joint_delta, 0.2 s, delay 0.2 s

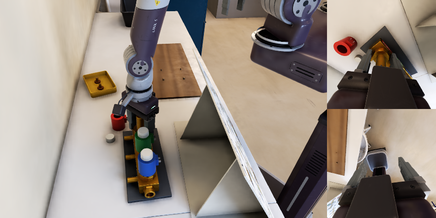R joints -6 23 25 95 0 37 6, 453 -145 217, 0 0 -100, 0 -100 0, 94. L joints 64 39 39 86 0 16 -144, 222 522 56, 0 0 -100, -98 -18 0, 54. Torso joints 786. Base. Camera -235 828 571, 59 -51 -63, -64 -77 2

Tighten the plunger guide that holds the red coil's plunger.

L499501499499500502983500 B500500500
